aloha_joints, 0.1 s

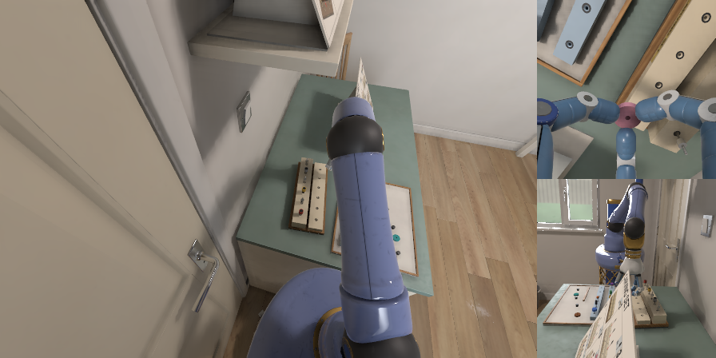R joints -25 54 -29 73 26 60 -100, 625 86 114, 0 -1 -100, -6 100 -1, 19, tips 0 -15 132, 15 8 132, -17 9 132. Torso joints 586. Base. Camera 11 172 782, 57 17 -80, 28 -96 0
[-0.442, 0.939, -0.506, 1.272, 0.460, 1.049, -1.747, 0.13, 0.000, -0.015, 0.132, 0.015, 0.008, 0.132, -0.017, 0.009, 0.132, 0.586, 0.000, 0.000, 0.000]

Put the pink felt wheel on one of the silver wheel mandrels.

[-0.487, 0.987, -0.487, 1.139, 0.446, 1.119, -1.650, 0.03, 0.000, -0.014, 0.131, 0.011, 0.006, 0.130, -0.012, 0.007, 0.130, 0.586, 0.000, 0.000, 0.000]
